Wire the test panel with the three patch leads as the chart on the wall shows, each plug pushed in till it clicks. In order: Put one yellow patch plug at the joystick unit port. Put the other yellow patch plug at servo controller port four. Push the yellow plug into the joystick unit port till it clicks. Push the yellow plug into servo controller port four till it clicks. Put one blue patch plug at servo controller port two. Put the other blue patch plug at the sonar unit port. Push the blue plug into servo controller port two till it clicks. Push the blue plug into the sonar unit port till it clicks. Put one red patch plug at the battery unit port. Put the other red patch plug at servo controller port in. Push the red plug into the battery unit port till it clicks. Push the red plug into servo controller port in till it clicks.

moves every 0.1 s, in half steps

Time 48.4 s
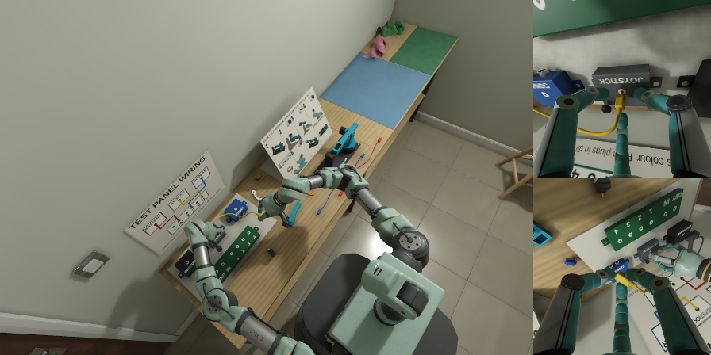C558 R476763370447585500415447501016t500479647i513506649m488506649e563745397 L414794363493595529470526408041t500529646i525486646m475486646e448735280

L504494507489506512500
L503496503494504506500
hold
hold
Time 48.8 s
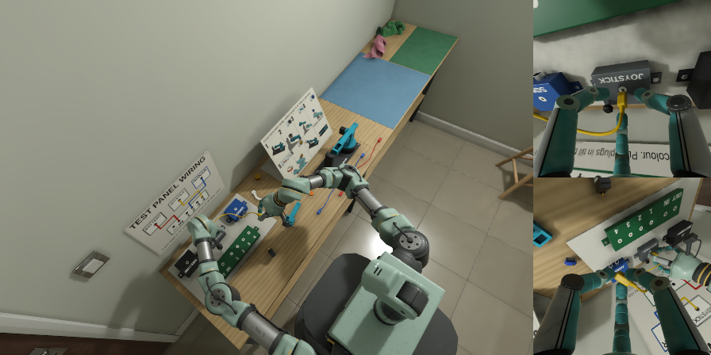C558 R476763370447585500415447501016t500479647i513506649m488506649e563745397 L414794364490596526467521408041t500529646i525486646m475486646e450733284

hold
L503496497
hold
hold
L505498494
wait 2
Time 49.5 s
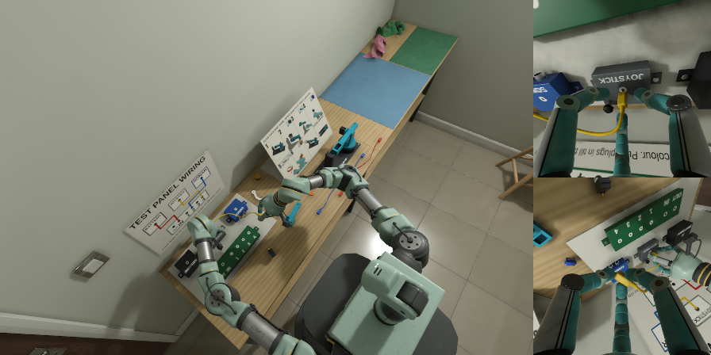C558 R476763370447585500415447501016t500479647i513506649m488506649e563745397 L414794363490596526467521408041t500529646i525486646m475486646e450733283

hold
Lt500496500i497501500m503502500
Lt500495500i496502500m504502500
Lm504502500
